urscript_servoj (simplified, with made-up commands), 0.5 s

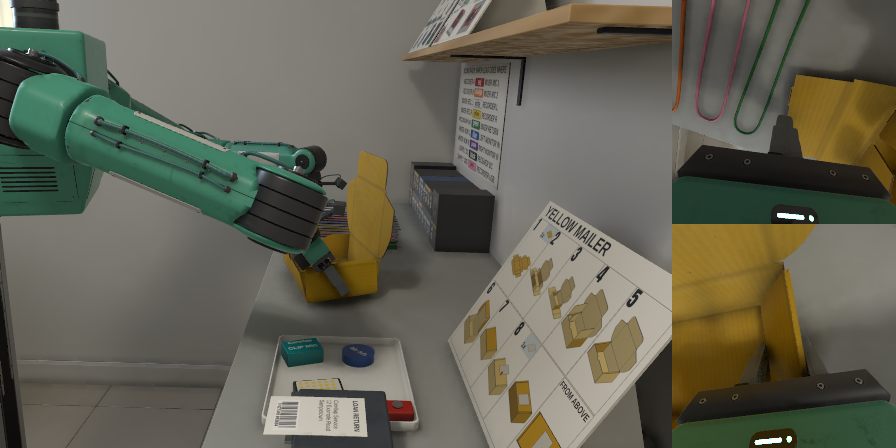R joints 70 29 -98 108 32 -77 91, 598 -73 35, 57 -1 -82, -3 -100 0, 44. L joints 53 43 -61 92 64 -93 40, 613 283 34, 0 1 -100, -3 -100 -1, 0. Torso joints 651. Base. Camera 278 -1143 457, 27 93 -25, 96 -27 3
right: servoj([1.2208, 0.5054, -1.7089, 1.8794, 0.5522, -1.3510, 1.5912])
right: rq_move(153)
left: servoj([0.9260, 0.7550, -1.0594, 1.6053, 1.1091, -1.6169, 0.6902])
left: rq_move(255)
set_torso([0.651])
set_base([0.000, 0.000, 0.0000])

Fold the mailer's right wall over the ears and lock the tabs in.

right: servoj([1.2181, 0.5080, -1.7098, 1.8799, 0.5483, -1.3476, 1.5928])
right: rq_move(160)
left: servoj([0.9245, 0.7538, -1.0601, 1.6027, 1.1077, -1.6144, 0.6888])
left: rq_move(251)
set_base([0.000, 0.000, 0.0001])
